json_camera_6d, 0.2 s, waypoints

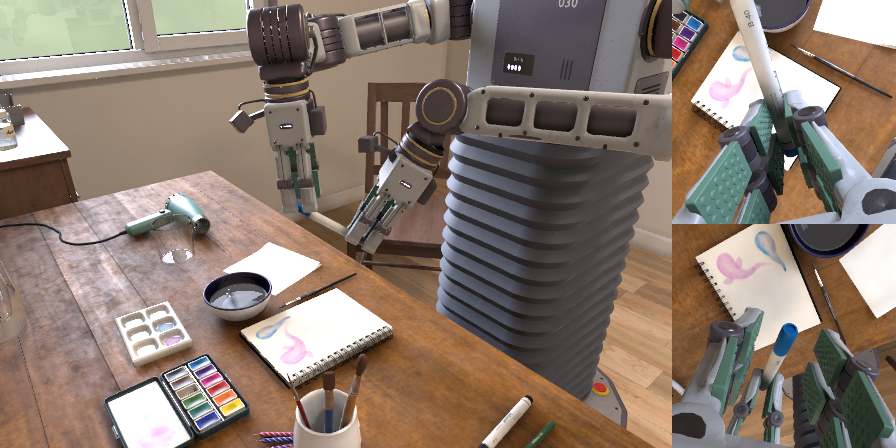R -53 -46 764, 10 90 43, 8 -44 89, 44. L 45 16 786, -48 77 43, 8 -45 89, 13. Camera 535, -2 -90 -44
{"right": {"position": [-0.053, -0.046, 0.764], "rotation": [-0.992, 0.059, 0.115, 0.078, -0.441, 0.894], "gripper": 0.044}, "left": {"position": [0.045, 0.016, 0.786], "rotation": [-0.873, -0.464, -0.154, 0.080, -0.446, 0.891], "gripper": 0.013}}

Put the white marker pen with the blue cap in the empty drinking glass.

{"right": {"position": [-0.048, -0.024, 0.775], "rotation": [-0.992, 0.059, 0.116, 0.078, -0.441, 0.894], "gripper": 0.044}, "left": {"position": [0.045, 0.016, 0.786], "rotation": [-0.872, -0.464, -0.154, 0.080, -0.445, 0.892], "gripper": 0.000}}
